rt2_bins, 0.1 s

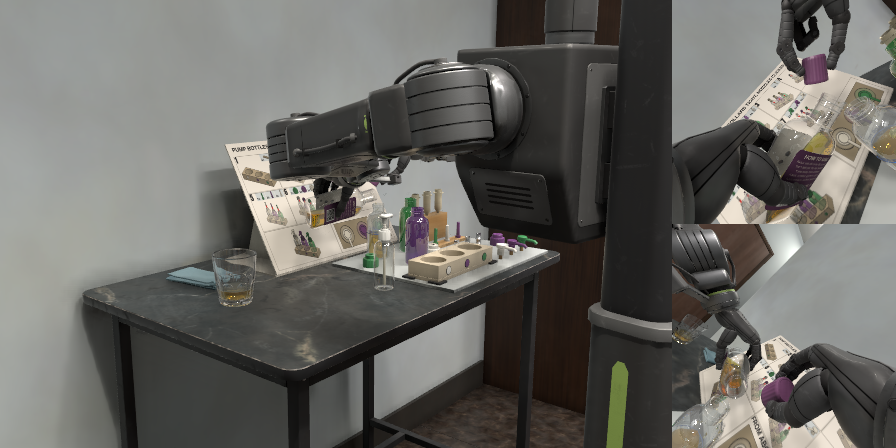R 666 -222 189, 32 56 -77, 38 66 64, 27, tips 14 20 104, 20 59 105, 6 60 105, -8 36 47, -18 35 43. L 666 -95 136, 47 -1 -88, -84 28 -46, 38, tips 15 -11 105, 18 -63 106, 3 -61 106, -11 -59 102, -23 -56 92. Base. Camera -483 828 397, 76 -62 -20, -63 -78 -1

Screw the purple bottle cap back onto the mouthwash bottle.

0 128 128 128 128 128 128 219 128 128 128 128 128 128 128 128 128 128 128 128 128 128 128 128 128 128 125 127 128 181 128 128 128 128 128 128 128 128 128 128 128 128 128 128 128 128 128 128
